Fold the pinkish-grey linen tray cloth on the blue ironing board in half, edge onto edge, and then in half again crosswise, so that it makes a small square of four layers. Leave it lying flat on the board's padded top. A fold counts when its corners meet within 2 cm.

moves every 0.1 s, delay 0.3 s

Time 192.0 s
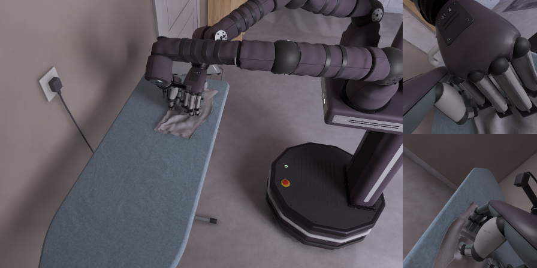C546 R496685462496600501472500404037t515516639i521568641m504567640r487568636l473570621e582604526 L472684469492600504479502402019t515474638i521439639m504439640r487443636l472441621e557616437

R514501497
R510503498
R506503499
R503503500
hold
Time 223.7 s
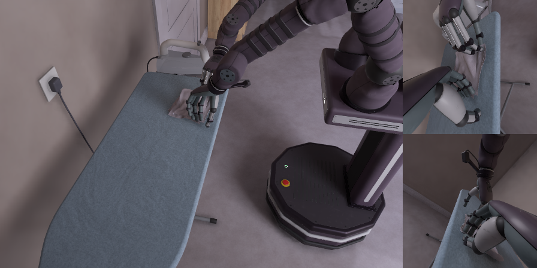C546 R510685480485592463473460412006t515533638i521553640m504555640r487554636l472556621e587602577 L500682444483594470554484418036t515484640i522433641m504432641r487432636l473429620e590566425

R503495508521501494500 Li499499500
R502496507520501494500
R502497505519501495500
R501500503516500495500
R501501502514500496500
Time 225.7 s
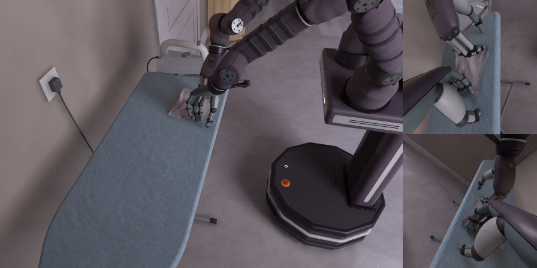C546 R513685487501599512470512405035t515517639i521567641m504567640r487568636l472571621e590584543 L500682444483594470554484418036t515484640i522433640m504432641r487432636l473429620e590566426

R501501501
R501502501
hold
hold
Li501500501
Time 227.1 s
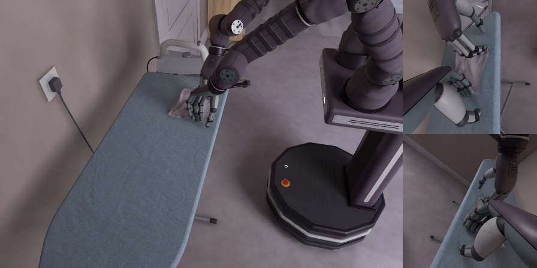C546 R512686487502599512470512405036t515516639i521567640m504568640r488568635l472571621e589585543 L500682444483594470554484418036t515484640i521433641m504432641r487432636l473429620e590566426

R502487501499505501500 L498486501500502500500
R502487502499509501500 L496486501501505499500
R502486502498512502500 L494485501502508498500
R502486502498514502500 L492485502503510498500
R502485503498515502500 L491485503504512497500
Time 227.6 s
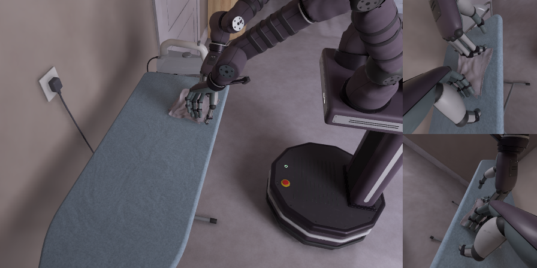C546 R513682488502599512467511406036t515516639i521567640m504568640r487568636l472571621e590583544 L499678445483594470553484417036t515484640i520433641m504432641r487432636l473429620e592565425

R503486504498517502500 L489485504505513497500
R503486504497518503500 L487485505505513497500
R504486504497518503500 L485486506505514497500
R504486505497518503500 L483487508504514497500
R505487505498518503500 L481488510504514496500
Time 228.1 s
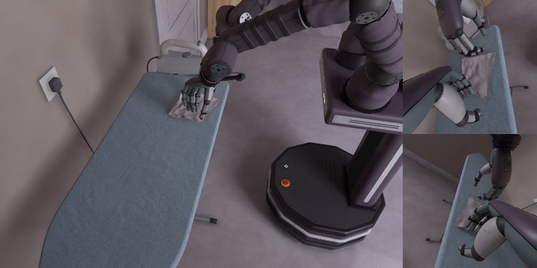C546 R513677488501600508448508415036t515516639i521567640m504568640r487568636l472571621e596576542 L495673446482596477539486409036t515484640i520433641m504432641r487432636l473429620e591569418

R505488505498519502500 L480490512504514496500
R505488505498519502500 L480491515504515496500
R506489505497519503500 L480493517504515497500
R506490505497518503500 L480494519504514497500
R506491505498517503500 L480495520504513497500
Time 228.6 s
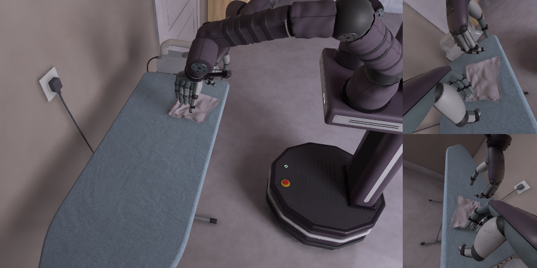C546 R515672489499600504427503431036t515516639i521567640m504568640r487568636l472571621e604568536 L487668450484598487519490402036t515484640i520433641m504432641r487432636l473429620e583578415

R506492505498517502500 L481496520504513497500
R506493505498516502500 L482498521504512497500
R506493505498515502500 L484499522504511497500
R506494504498514502500 L485501522503511498500
R506495504499513502500 L487502522503510498500
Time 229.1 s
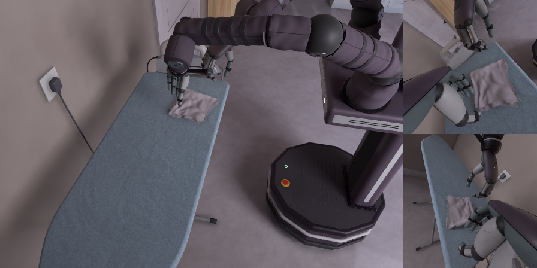C546 R516669491497600501412498452036t515516639i521567640m504568640r487568636l472571621e613563525 L479666458486599496499496400036t515484640i520433641m504432641r487432636l473429620e572590418

R506495503499512502500 L489502521502508499500
R505496503499510502500 L492502520501505499500
R505496503499509501500 L494501518
L496501514
R502498502500504501500
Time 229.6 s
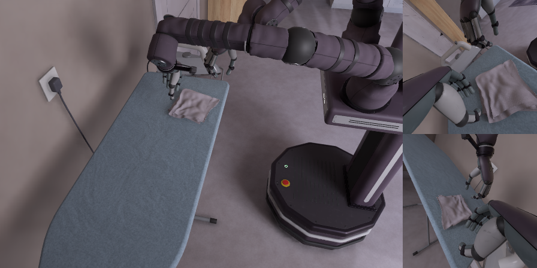C546 R518667492494600499405494470036t515516639i521567640m504568640r487568636l472571621e621562515 L473667467490599502485500401036t515484640i520433641m504432641r487432636l473429620e562603429

L500500503500500500500
hold
R501499500500500500500
hold
hold
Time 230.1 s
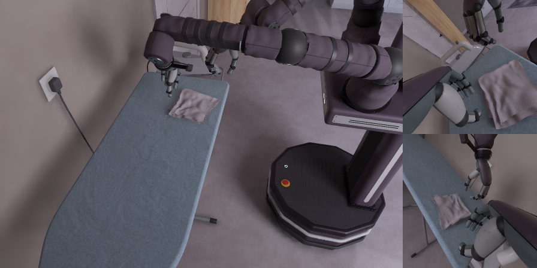C546 R519666492493600499403493477036t515516639i521567640m504568640r487568636l472571621e624562509 L471668471490599502484501401036t515484640i520433641m504432641r487432636l473429620e559607436

hold
R502499501
L502498501
L502498502
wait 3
L503499505501500500500
L505498509502500500500
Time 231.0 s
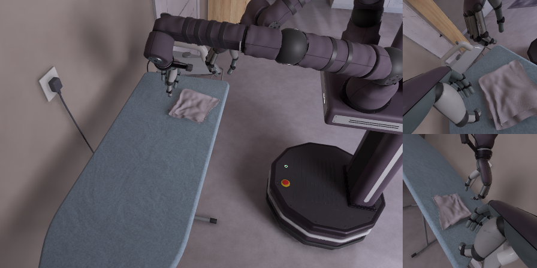C546 R519666492493600499403493477036t515516639i521567640m504568640r487568636l472571621e624562509 L471668471490599502484501401036t515484640i520433641m504432641r487432636l473429620e559607436

L507498514503500499500
L508498517504500499500
L509499520505500499500
L510500523505500498500
L511501524505500498500
L512502524506500498500
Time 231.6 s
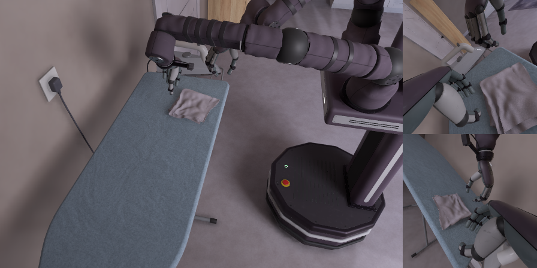C546 R519666492493600499403493477036t515516639i521567640m504568640r487568636l472571621e624562509 L472667475491599505484504401036t515484640i520433641m504432641r487432636l473429620e560606435

L511504523506500498500
L511506521507500498500
L510508520507500498500
L509509517507500498500
L508511514506500498500
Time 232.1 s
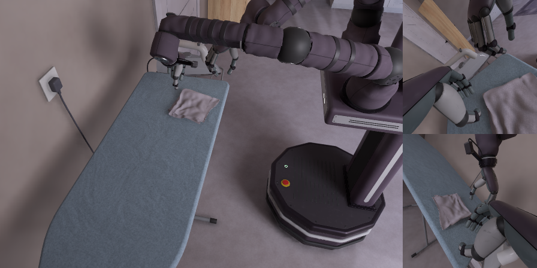C546 R519666492493600499403493477036t515516639i521567640m504568640r487568636l472571621e624562509 L476668484494599513484512402036t515484640i520433641m504432641r487432636l473429620e560605433

L507512511
L506512508503500499500
L505511506
L504510504
L503510503
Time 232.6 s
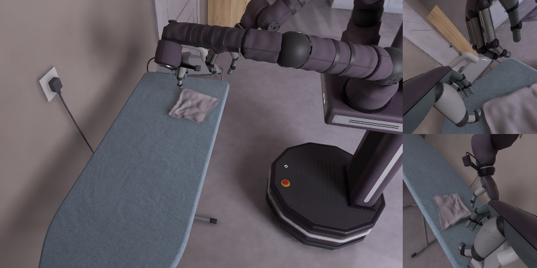C546 R519666492493600499403493477036t515516639i521567640m504568640r487568636l472571621e624562509 L479673491496598521484521403036t515484640i520433641m504432641r487432636l473429620e560607431

L502509503
L502508504
L502507505
L503506506
L503505506
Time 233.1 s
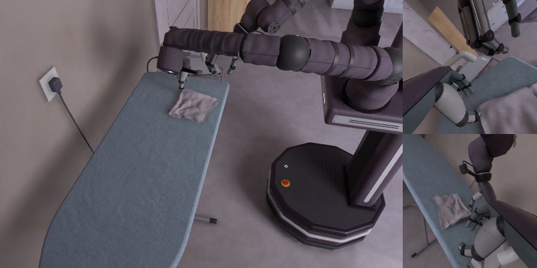C546 R519666492493600499403493477036t515516639i521567640m504568640r487568636l472571621e624562509 L480678493497597523484522404036t515484640i520433641m504432641r487432636l473429620e560610431

L502505506
L502504505
L502503504
hold
hold
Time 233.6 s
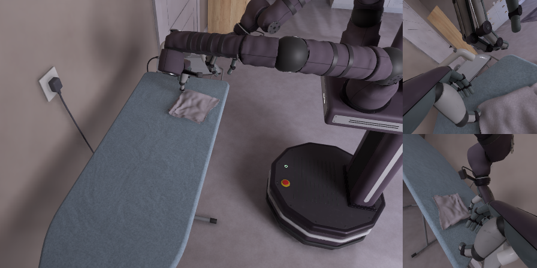C546 R519666492493600499403493477036t515516639i521567640m504568640r487568636l472571621e624562509 L481680495497597523484522404036t515484640i520433641m504432641r487432636l473429620e559610431

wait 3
L501500501
L501501501
L501503502
L501503502
L502504502
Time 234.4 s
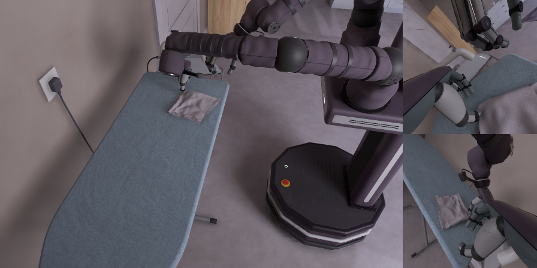C546 R519666492493600499403493477036t515516639i521567640m504568640r487568636l472571621e624562509 L481681496497597523484522404036t515484640i520433641m504432641r487432636l473429620e559611431

L502504502
L502503502
hold
L502503503
L502502504
L502502505
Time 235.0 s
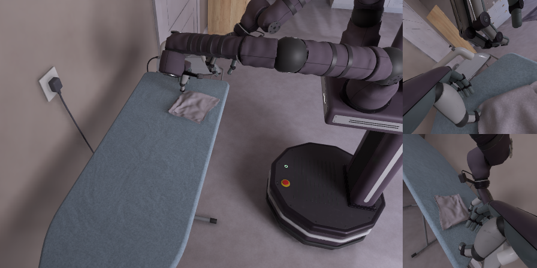C546 R519666492493600499403493477036t515516639i521567640m504568640r487568636l472571621e624562509 L481682496497597523485522404036t515484639i520433641m504432641r487432636l473429620e559611432

L503502505
L503503505
L503502504
hold
Lt501497501
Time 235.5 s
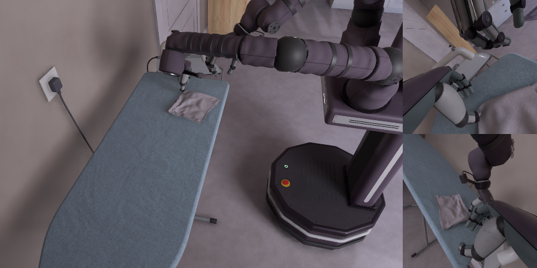C546 R519666492493600499403493477036t515516639i521567640m504568640r487568636l472571621e624562509 L481682497496597522485521404038t515485640i520433641m504432641r487432636l473429620e559611432

hold
Lt501496500
L502503502
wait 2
R501499497500500502500
R500500494499499504500
R500502490498499505500
R500502488498498507500
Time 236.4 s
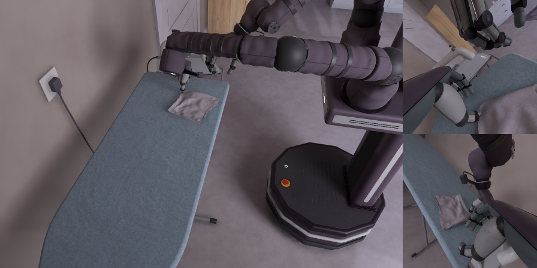C546 R519666492493600499403493477036t515516639i521567640m504568640r487568636l472571621e624562509 L481682497496597522484521404036t515483640i520433641m504432641r487432636l473429620e559611432

R499503485498498508500
R498503484498498509500
R497504482497498510500
R496504480497498511500
R494505479497497511500
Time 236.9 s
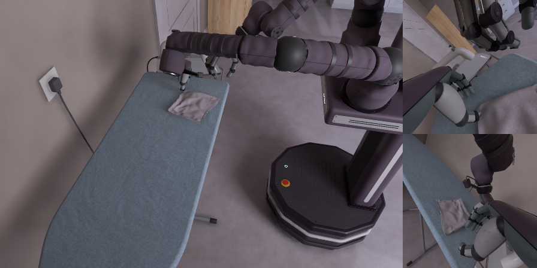C546 R518667488486599497404485475036t515516639i521567640m504568640r487568636l472571621e626563506 L481682497496597522484521404036t515483640i520433641m504432641r487432636l473429620e559611432

R493505477496497512500
R491505476496497513500 Lt501498500
R490505476496497514500 Lt501498500
R488505475496497514500 Lt501498499
R487506476496496514500
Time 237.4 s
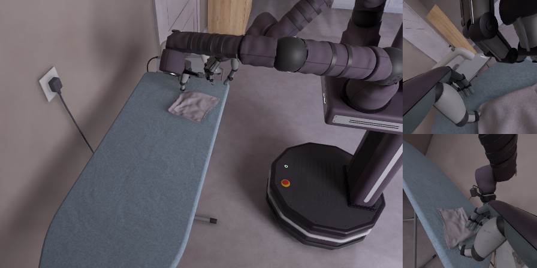C546 R515669479472596492408471473036t515516639i521567640m504568640r487568636l472571621e626568499 L481682497496597522484521404036t515483640i520433641m504432641r487432636l473429620e559611432

R486506476496496514500
R486506477496496514500
R485506478496497513500
R484506478496497511500m500500501 Lt501500501
R484505479498498508500m500502501
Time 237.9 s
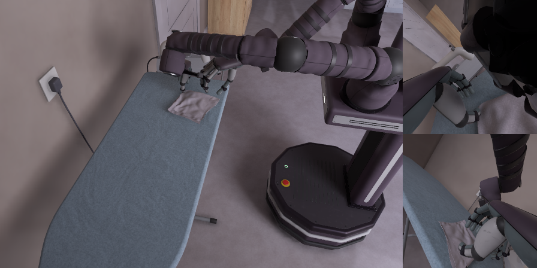C546 R508671468455588485417452471036t515516639i521567640m504568640r487568636l472571621e625576490 L481682497496597522484522404035t515483639i520433641m504432641r487432636l473429620e559611432

R484504481
R485506484m500502500
R486505484r501502500
R487504485 Lt502501501
R488504488m500499500
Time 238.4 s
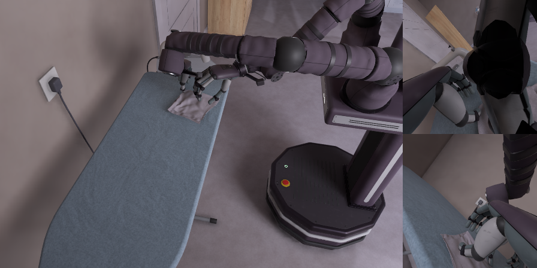C546 R501674459444580480426440471036t515516639i521567640m504567641r487567636l472571621e621586484 L481682497498597522484522404035t515483639i520433641m504432641r487432636l473429620e559611433

R490504491r500502500 Lt502502500
R492505493r500502500
R494506495500500499500 L502503501501499502500
R495506497
R496506498r500499500
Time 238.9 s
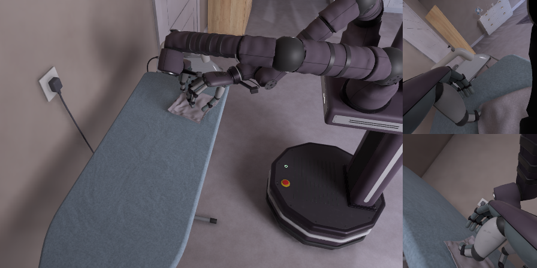C546 R495677453443579480426439471036t515516639i521567640m504567641r488568636l472571621e618593481 L481682498498598522483521404036t515483640i520433641m504432641r487432636l473429620e558612434

R497505499
R499503499
hold
R501500500
hold
